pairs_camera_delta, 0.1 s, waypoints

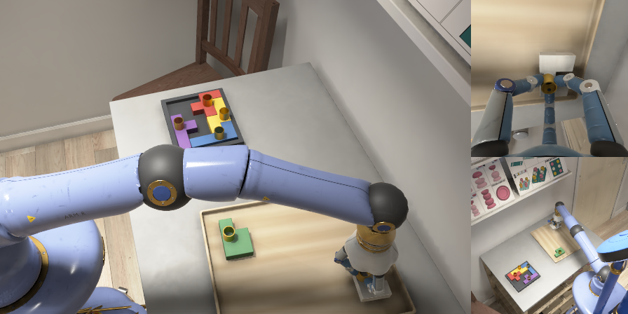R 255 227 851, 14 60 79, 94 17 -29, 19, tips 0 -19 145, 14 9 144, -14 8 144. Base. Camera 864, 1 -61 -79

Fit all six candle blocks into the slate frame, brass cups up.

position x=+0 y=-11 z=-13 grip=-14 thumb thumb_x=+0 thumb_y=+13 thumb_z=-6 index index_x=-14 index_y=-8 index_z=-9 middle middle_x=+14 middle_y=-8 middle_z=-9 | base forward=+0 left=+0 turn_left=+0.0
